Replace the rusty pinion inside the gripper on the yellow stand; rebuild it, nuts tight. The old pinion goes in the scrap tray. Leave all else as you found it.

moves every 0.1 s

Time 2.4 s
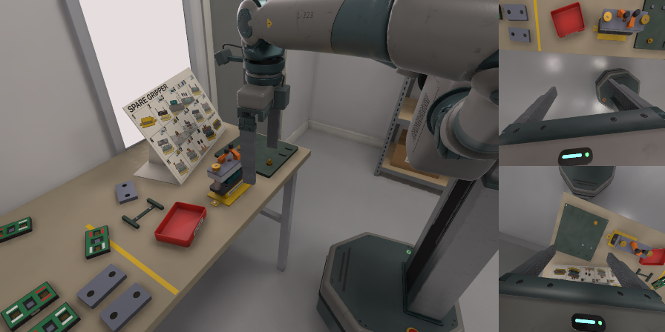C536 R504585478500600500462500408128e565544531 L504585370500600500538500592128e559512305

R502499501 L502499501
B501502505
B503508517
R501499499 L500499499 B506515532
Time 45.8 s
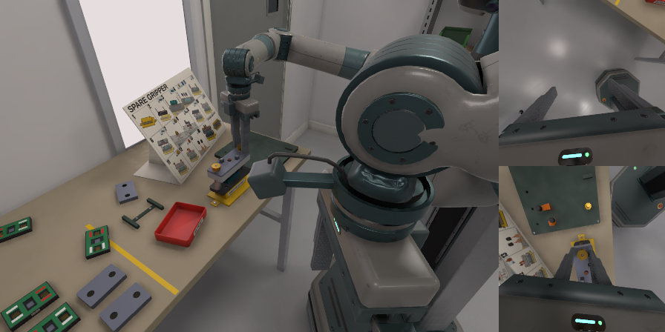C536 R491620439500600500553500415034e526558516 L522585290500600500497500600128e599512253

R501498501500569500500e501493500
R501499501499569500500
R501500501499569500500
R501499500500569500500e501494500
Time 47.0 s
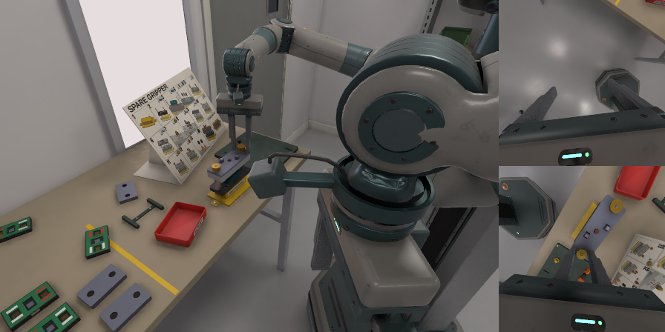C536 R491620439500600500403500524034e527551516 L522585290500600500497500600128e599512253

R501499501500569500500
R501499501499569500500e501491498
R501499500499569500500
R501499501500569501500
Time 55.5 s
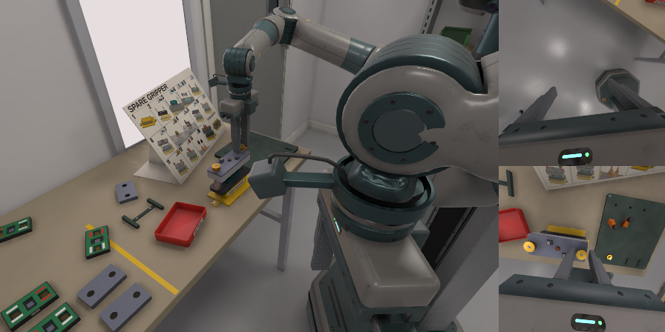C536 R491619439500600500555500583034e529543514 L522585290500600500497500600128e599512253

hold
R501499501500500500496
R500499501500501500466
hold
R501499501
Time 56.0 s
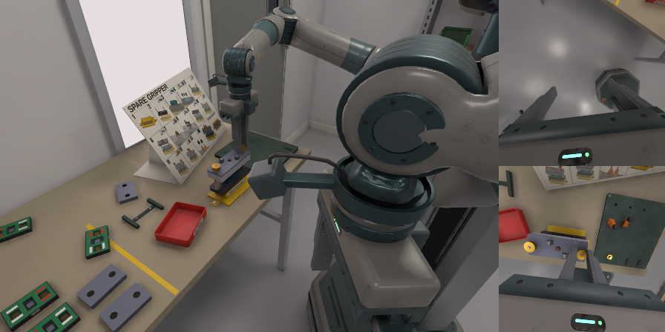C536 R491619438500600500556500583023e529543514 L523585290500600500497500600128e599512253

hold
R501499501500497500500
R501499501500478500500
R501499501500455500500e498506500
R501499501500438499500
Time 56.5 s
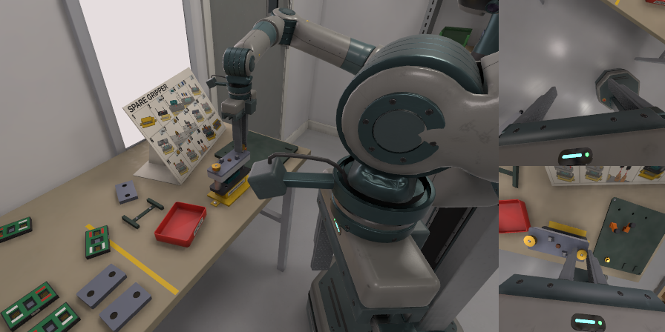C536 R491619438500600500538500592023e528543514 L522585290500600500497500600128e599512253

R501499501500431499500
R501499501500429499500e498510502
R501499501500428499500
R501499502500428500500
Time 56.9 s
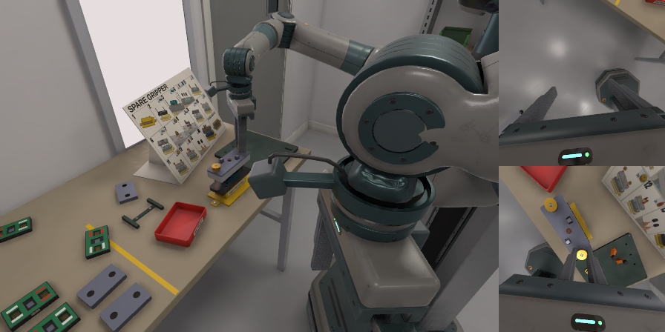C536 R491619438500600500460500592023e528547515 L522585290500600500497500600128e599512253

R501499502500428500500
R501499502500428500500e498509500
R501499502500428500500
R501499502500428500500
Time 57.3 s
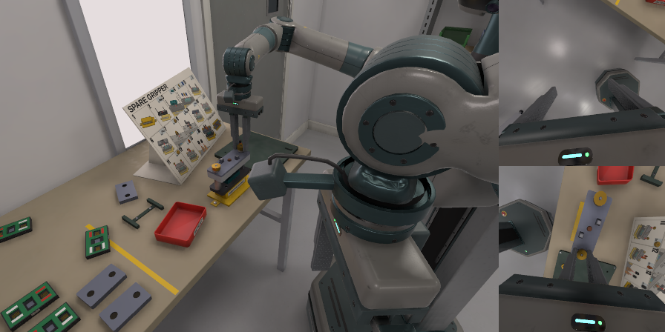C536 R491619438500600500406500533023e527550516 L522585290500600500497500600128e599512253

R501499502501428500500
R500499502501428500500e497507498
R500499502501428500500
R500499502501428500500
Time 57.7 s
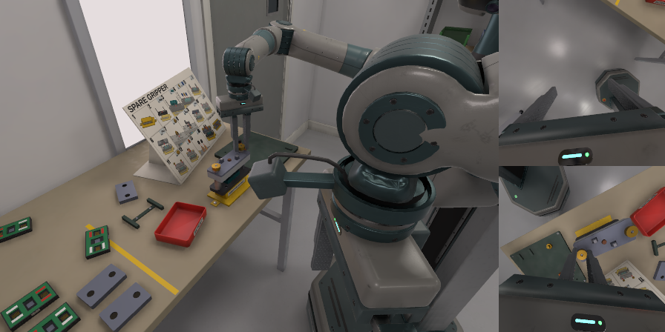C536 R491619438500600500411500454023e527553516 L522585290500600500497500600128e599512253

R500499502501428500500
R500499502501428500500e498506499
R500499502500429500500
R500499502500429501500
